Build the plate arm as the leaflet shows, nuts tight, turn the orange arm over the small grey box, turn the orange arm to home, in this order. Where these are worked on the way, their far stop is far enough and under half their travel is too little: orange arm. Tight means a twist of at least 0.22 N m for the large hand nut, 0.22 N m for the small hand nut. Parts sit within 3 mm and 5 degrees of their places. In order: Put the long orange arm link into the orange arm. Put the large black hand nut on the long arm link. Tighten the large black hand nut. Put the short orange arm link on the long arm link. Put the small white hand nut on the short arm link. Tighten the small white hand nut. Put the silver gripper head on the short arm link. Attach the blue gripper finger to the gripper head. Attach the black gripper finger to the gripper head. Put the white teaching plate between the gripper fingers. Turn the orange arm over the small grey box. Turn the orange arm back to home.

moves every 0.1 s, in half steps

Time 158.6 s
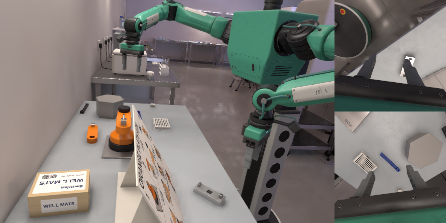C519 R459556553500600500408500539071e503476632 L576596414500600501437500423061e651502375

hold
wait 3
L500498506
hold
hold
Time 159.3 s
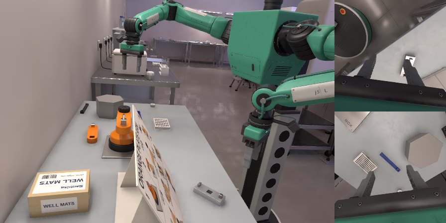C519 R459556553500600500408500539071e503476632 L575596415500600501437501423061e651503375

hold
L501498501 B504499500
B514498500
B527496500
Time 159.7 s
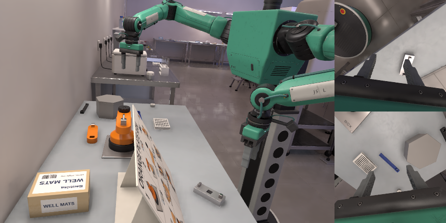C519 R456555553499600500408499539071e501476632 L573595414500600500437500422061e649503375

B539494500
B546493500
B547493500
B542494500
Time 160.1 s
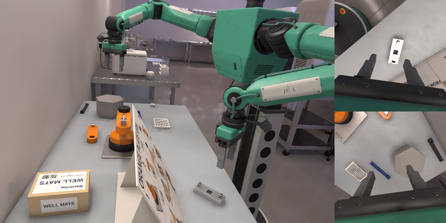C519 R435557550500600500408500539071e483476629 L552596411500600501437501423061e631503372

B531495500
B517497500
hold
hold
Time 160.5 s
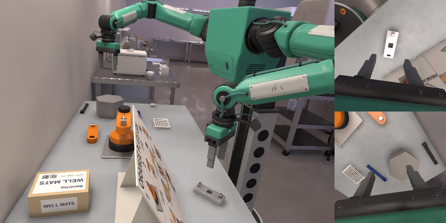C519 R430556549500600500408500539071e474476629 L547595411500600500437500423061e623502371

hold
hold
hold
hold
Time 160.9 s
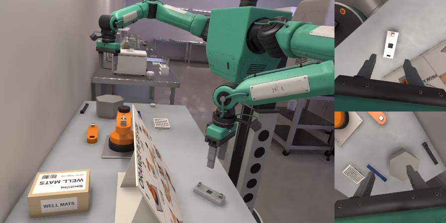C519 R430557549500600500408500539071e474476628 L546596411500600501437501423061e622503371

hold
hold
hold
hold
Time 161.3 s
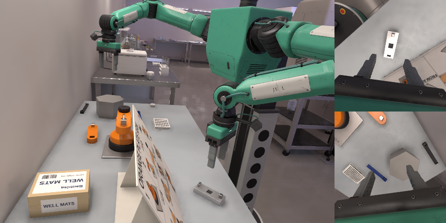C519 R430556549500600500408500539071e474476628 L547596411500600501437500423061e623503371

R500504494500498500500
R501510483500494500500
R500520465500488500500
R499530449500482500500
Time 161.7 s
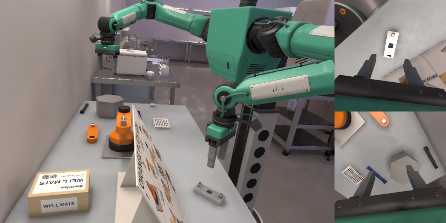C519 R430559544500600500406500533071e473477625 L547596411500600501437500423061e622503371

R495540436500476500500
R493546430500474500500
R493548428500474500500
R493548425499474501500
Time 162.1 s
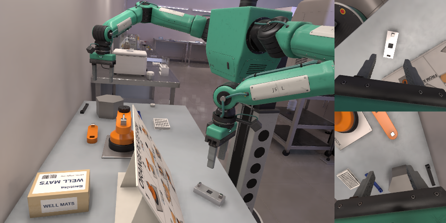C519 R428569529500600500401500516071e467483611 L547596411500600501437501423061e622503371

R494548426499472501500e480532420
R497550429499472501500
R497552432499472501500
R497558435500474500503
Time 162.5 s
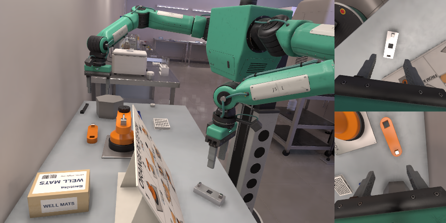C519 R427580513500600500400500495071e464490595 L547596411500600501437501423061e622502371

R495560439500478500500
R495566445499482501495
R496570452499486501500
R496574457499488501500
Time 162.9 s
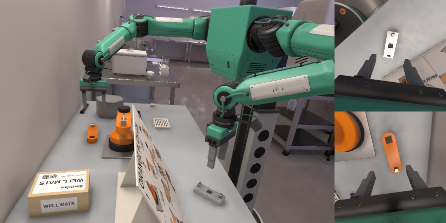C519 R426595502501600500401501483069e463501580 L547596411500600501437501423061e622502371

R497570462499490501500
R500562467499490501500
R501542477
R502526490499496501500
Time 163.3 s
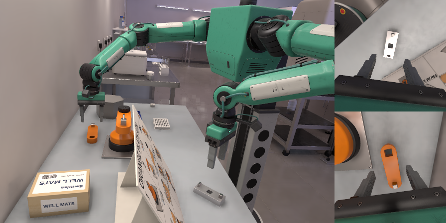C519 R425607495500600500403500477069e466512571 L547596410500600501437501423061e622502371

hold
R503502503
hold
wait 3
R500498503
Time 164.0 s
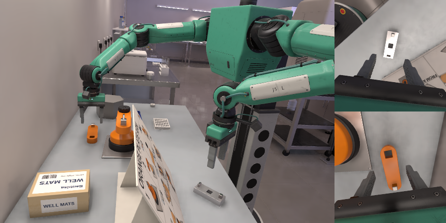C519 R425608495500600499403500476069e466513570 L547596411500600501437501423061e622502371

R500498506
R500498506
hold
hold
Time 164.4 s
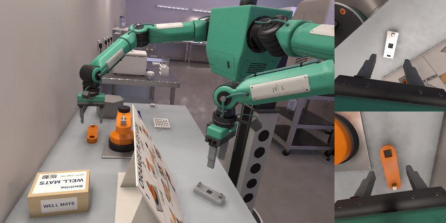C519 R425608495500600499403500476069e466513570 L547596411500600501437501423061e622502371

hold
R503502503
R503510503500500500503
R504520504
R503530506501498501494
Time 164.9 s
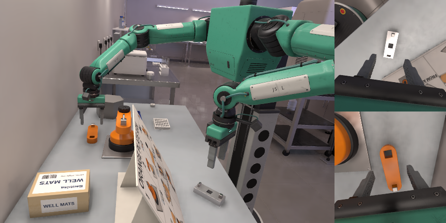C519 R425610495500600500403500476072e466514570 L547596411500600501437501423061e622502371

R503538506
R503544503
R503544503
R503544503500500500500
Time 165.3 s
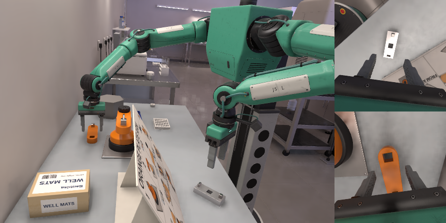C519 R425619496500600500403500476066e468520567 L547596411500600501437501423061e622502371

R501540504
R503534506500500500503
R503522503
R503514503500500500496
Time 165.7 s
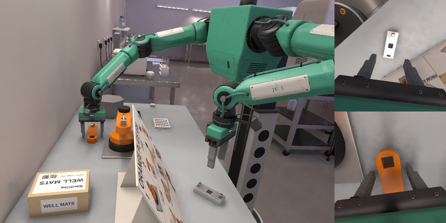C519 R426627496500600501403500475069e470526565 L547596411500600501437501423061e622502371

hold
hold
R501498501499500501460
R503498503500500500460
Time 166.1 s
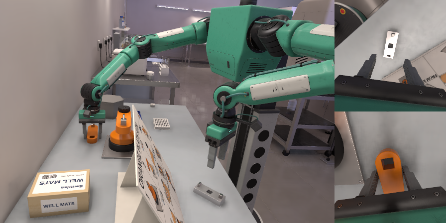C519 R425627496500600500403500475046e470526564 L547596411500600501437501423061e622502371

R503498503500500500460
R501498501500500500490
R500498503500500500490
R503498503500500500490
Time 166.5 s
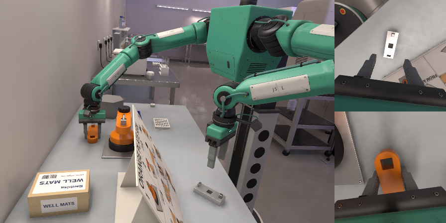C519 R425627496500600500403500475046e470526564 L547596411500600501437501423061e622502371

hold
hold
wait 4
R500498503500500500514
R500498503500500500510
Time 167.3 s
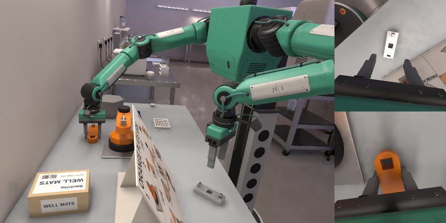C519 R425627496500600500403500475054e470526564 L547596411500600501437501423061e622502371

hold
hold
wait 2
R503496500
R504496496
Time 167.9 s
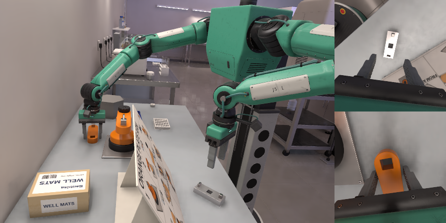C519 R426627496500600501403500476056e470526564 L547596411500600501437501423061e622502371

R505496490
R508496485
R508496482
R506498483
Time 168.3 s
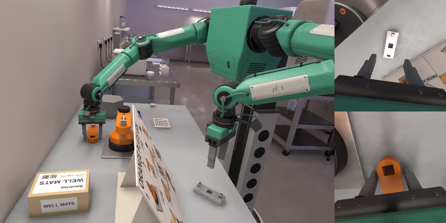C519 R426627492500600501403500476056e471527561 L547596411500600501437501423061e622502371

R505498487
R504498493
R503498497
hold
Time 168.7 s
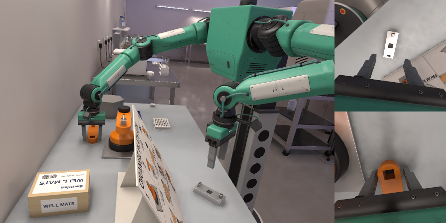C519 R427627490500600501403500476056e472527559 L547596411500600501437501423061e622502371

hold
R503498503500500500460
R503498503500500500460
R503498503500500500460
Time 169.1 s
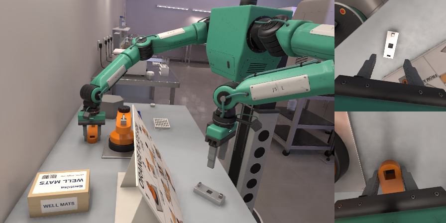C519 R427627490500600501403500476046e472527559 L547596411500600501437501423061e622502371

R501498501500500500490
R501498501500500500490
R503498503500500500490
R503498503
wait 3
R503490503
R503480503
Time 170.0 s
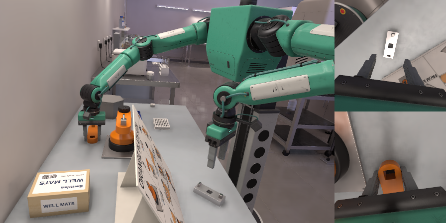C519 R427627490500600501403500475046e472527559 L547596411500600501437501423061e622502371

R500460503499502501500
R500444500499504501500
R501428501500506500500
R503422503501506499500
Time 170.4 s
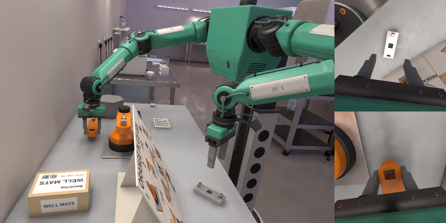C519 R427617490500600500402500478046e469520563 L547596411500600501437501423061e622502371

R501418504500506500500
R503420503500506500500
R503422503500506500500
R504424502500506500500e494452505
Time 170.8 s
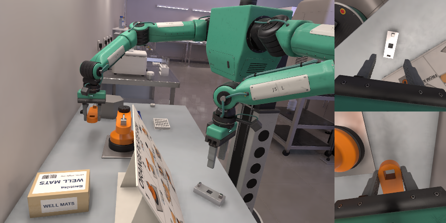C519 R427601490500600500402500483046e466509568 L547596411500600501437501423061e622502371

R510424496500506500500 Le497504500
R514428492500508500500e497456500
R519442491501516499500 Le500510500
R519448488500524500500
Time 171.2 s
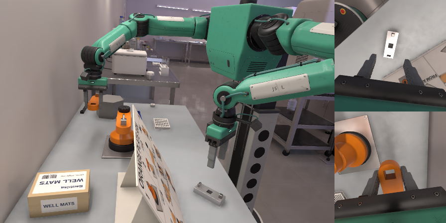C519 R429586488500600499401500490046e465499570 L547595410500600501437500422061e622501371

R524468488500528500500
R519466488500532500500
R522472488501532499500e503478483
R524472488501532499500 Le497504500
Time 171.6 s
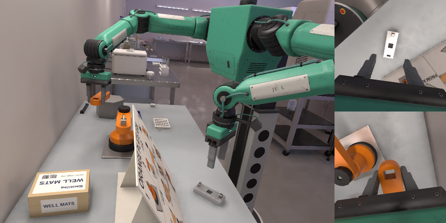C519 R433580485500600500401500512046e465495569 L547596411500600501437501423061e622501371

R527474485501534501500e503480483
R530480483500534500500 Le500512500
R529472478500534500500e505478479
R535484481501532499500 Le500512500
